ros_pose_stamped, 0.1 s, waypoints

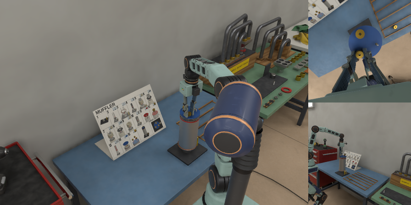R 401 -213 310, 0 0 -100, -24 -97 0, 23. Base. Camera -304 685 1144, 60 -56 -57, -68 -73 0
pose: {position: {x: 0.4008, y: -0.2133, z: 0.3103}, orientation: {x: 0.993, y: -0.119, z: 0.001, w: 0.002}}
gripper: {position: 0.0231}
base: {forward: 0.0000, left: 0.0000, turn_left: 0.000}

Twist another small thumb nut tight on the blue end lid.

pose: {position: {x: 0.4010, y: -0.2124, z: 0.3133}, orientation: {x: 0.993, y: -0.117, z: 0.000, w: 0.001}}
gripper: {position: 0.0333}
base: {forward: 0.0001, left: -0.0004, turn_left: 0.000}
